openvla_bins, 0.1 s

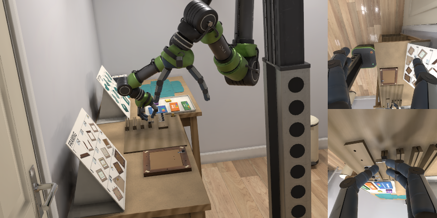R -76 38 2148, 20 71 67, -98 17 11, 14, tips 0 -16 145, 12 15 146, -12 15 147. L 51 -36 1214, 9 96 26, -99 6 10, 126, tips 0 75 145, 12 -74 147, -12 -74 147. Base. Camera 1502, -11 -95 -28

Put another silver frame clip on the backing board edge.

128 128 128 131 117 121 27 128 128 128 128 128 128 128 128 128 128 128 128 128 128 128 255 128 128 128 128 128 128 128 128 128 128 128 128
